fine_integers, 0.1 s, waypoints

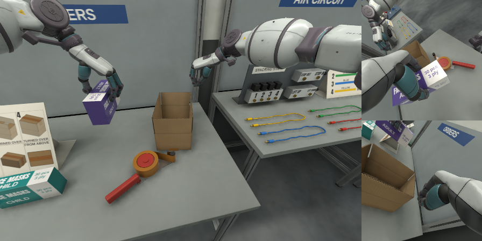R 959 -90 257, 21 13 -97, 22 96 17, 0, tips 21 55 152, 30 66 154, 6 61 153. L 721 296 311, -2 17 -98, -10 98 18, 53, tips 21 -18 153, 29 -91 155, 5 -91 155. Base. Head 0 38. Camera 239 0 565, 79 0 -62, 0 -100 0
95884,-9027,25704,3573,29120,2256,0,2058,5528,15215,2989,6614,15410,598,6071,15291,72085,29635,31082,1642,-31133,-2754,5345,2087,-1755,15307,2925,-9132,15463,544,-9146,15480,0,0,0,-17,6628

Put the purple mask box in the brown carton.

95895,-9007,25667,3574,29121,2260,0,2435,7532,14348,2916,5224,14834,667,5578,15020,75073,22629,33082,1160,-31219,-2777,3876,2226,-4748,14713,2900,-7213,15050,566,-7934,15162,-56,13,6,3,6625
